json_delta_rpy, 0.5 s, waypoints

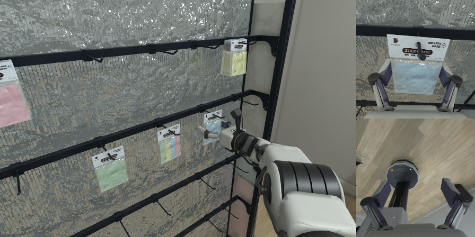R 564 -248 1172, 0 0 -100, 0 -100 0, 96. L 894 386 1000, 71 71 -2, 71 -71 0, 82. Camera 168 375 1383, 88 15 -44, 16 -99 -2

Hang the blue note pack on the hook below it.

{"right": {"position": {"x": 0.0, "y": -0.1, "z": -0.1}}, "left": {"position": {"x": 2.3, "y": 1.6, "z": 0.6}, "rotation": {"roll": 1.0, "pitch": -0.7, "yaw": 0.0}, "grip": 0.76}}
